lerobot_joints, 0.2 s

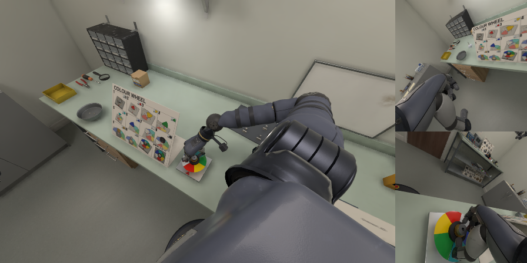R joints 4 73 -40 115 87 -40 -51, 347 -275 69, 0 -1 -100, 33 94 -1, 22, tips 16 21 107, 17 72 108, 7 43 74, -10 40 66, -22 39 59. L joints 68 61 -57 120 68 -75 32, 511 220 337, 0 0 -100, -92 39 0, 31, tips 16 -15 107, 16 -79 108, 6 -44 74, -10 -40 66, -21 -39 59. Torso joints 798. Head -45 52. Camera 103 -54 703, 44 -43 -79, -71 -71 0
{"right_j1.pos": 4.5, "right_j2.pos": 73.1, "right_j3.pos": -39.8, "right_j4.pos": 115.0, "right_j5.pos": 87.1, "right_j6.pos": -39.8, "right_j7.pos": -50.7, "right_grip.pos": 22, "right_thumb_x.pos": 16.5, "right_thumb_y.pos": 21.1, "right_thumb_z.pos": 106.8, "right_index_x.pos": 16.6, "right_index_y.pos": 71.9, "right_index_z.pos": 107.6, "right_middle_x.pos": 6.6, "right_middle_y.pos": 43.5, "right_middle_z.pos": 73.6, "right_ring_x.pos": -9.8, "right_ring_y.pos": 40.1, "right_ring_z.pos": 66.0, "right_little_x.pos": -21.7, "right_little_y.pos": 38.6, "right_little_z.pos": 59.0, "left_j1.pos": 68.1, "left_j2.pos": 61.5, "left_j3.pos": -57.2, "left_j4.pos": 119.8, "left_j5.pos": 68.2, "left_j6.pos": -75.0, "left_j7.pos": 31.9, "left_grip.pos": 32, "left_thumb_x.pos": 16.0, "left_thumb_y.pos": -15.2, "left_thumb_z.pos": 107.3, "left_index_x.pos": 15.9, "left_index_y.pos": -78.5, "left_index_z.pos": 107.9, "left_middle_x.pos": 6.0, "left_middle_y.pos": -43.7, "left_middle_z.pos": 74.3, "left_ring_x.pos": -9.9, "left_ring_y.pos": -40.4, "left_ring_z.pos": 65.9, "left_little_x.pos": -21.2, "left_little_y.pos": -39.4, "left_little_z.pos": 59.3, "t1.pos": 798.3, "pan.pos": -45.0, "tilt.pos": 52.0}

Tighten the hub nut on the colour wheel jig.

{"right_j1.pos": 12.5, "right_j2.pos": 67.1, "right_j3.pos": -41.2, "right_j4.pos": 108.0, "right_j5.pos": 96.7, "right_j6.pos": -58.9, "right_j7.pos": -76.6, "right_grip.pos": 23, "right_thumb_x.pos": 16.4, "right_thumb_y.pos": 21.2, "right_thumb_z.pos": 106.8, "right_index_x.pos": 16.3, "right_index_y.pos": 71.9, "right_index_z.pos": 107.6, "right_middle_x.pos": 6.6, "right_middle_y.pos": 43.5, "right_middle_z.pos": 73.7, "right_ring_x.pos": -9.9, "right_ring_y.pos": 40.3, "right_ring_z.pos": 65.3, "right_little_x.pos": -21.1, "right_little_y.pos": 38.3, "right_little_z.pos": 58.7, "left_j1.pos": 68.1, "left_j2.pos": 61.5, "left_j3.pos": -57.2, "left_j4.pos": 119.8, "left_j5.pos": 68.3, "left_j6.pos": -75.0, "left_j7.pos": 31.9, "left_grip.pos": 33, "left_thumb_x.pos": 15.9, "left_thumb_y.pos": -15.1, "left_thumb_z.pos": 107.2, "left_index_x.pos": 15.3, "left_index_y.pos": -79.0, "left_index_z.pos": 107.6, "left_middle_x.pos": 6.1, "left_middle_y.pos": -43.7, "left_middle_z.pos": 73.7, "left_ring_x.pos": -10.0, "left_ring_y.pos": -40.6, "left_ring_z.pos": 65.9, "left_little_x.pos": -20.9, "left_little_y.pos": -39.4, "left_little_z.pos": 59.3, "t1.pos": 798.3, "pan.pos": -44.9, "tilt.pos": 52.0}
